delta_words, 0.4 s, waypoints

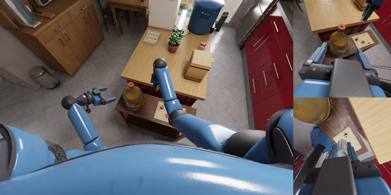R 77 698 470, 0 100 0, 69 0 72, 33. L -242 629 364, 60 57 55, 68 0 -74, 94. Camera 1752, 0 88 47, 100 0 0

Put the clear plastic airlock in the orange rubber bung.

R left 137 up 75 away 26 tipaway 0 close 33 L right 0
